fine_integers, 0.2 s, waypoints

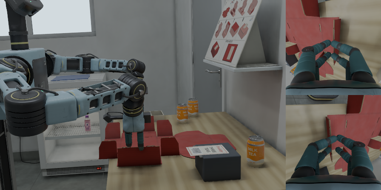R 446 -209 81, 2 40 -92, 6 91 40, 0, tips 19 1 126, 19 15 131, -19 13 131, -19 -13 131. L 471 197 81, -2 -40 -92, 5 91 -40, 0, tips 18 1 127, 19 -13 131, -19 -13 131, -19 1 126. Base. Camera 429 -1242 433, 5 98 -18, 100 -6 -5
44619,-20870,8100,931,30645,6440,0,1864,138,12575,1857,1479,13149,-1857,1288,13099,-1857,-1339,13093,47083,19676,8083,-829,-30596,6423,0,1838,141,12672,1857,-1336,13093,-1857,-1318,13107,-1857,133,12646,0,0,0

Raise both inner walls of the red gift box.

44631,-20670,8300,866,30509,6709,569,1864,-1062,13075,1857,1289,13092,-1857,1332,13070,-1857,-1289,13064,47061,19277,8083,-855,-30570,6669,864,1938,1241,13172,1857,-1321,13089,-1857,-1261,13128,-1857,833,13046,12,-16,-3
